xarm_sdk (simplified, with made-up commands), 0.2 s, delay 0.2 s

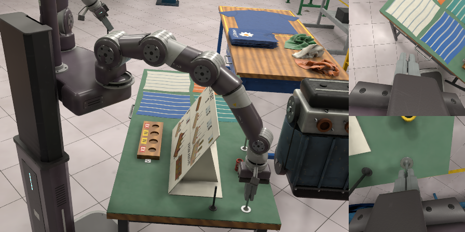R 263 -655 886, 0 0 -100, 70 -71 0, 6. L 430 377 1157, 53 -14 -84, -26 -96 -1, 6. Base. Camera -600 -1136 1732, 61 61 -51, 73 -68 6
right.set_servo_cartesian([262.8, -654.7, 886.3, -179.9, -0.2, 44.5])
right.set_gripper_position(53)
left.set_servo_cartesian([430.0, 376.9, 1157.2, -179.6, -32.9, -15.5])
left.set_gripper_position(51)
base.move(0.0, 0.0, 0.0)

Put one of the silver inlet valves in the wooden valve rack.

right.set_servo_cartesian([262.7, -655.8, 909.8, -179.9, -0.2, 44.5])
right.set_gripper_position(25)
left.set_servo_cartesian([430.1, 376.5, 1157.4, -179.5, -32.9, -15.5])
left.set_gripper_position(30)
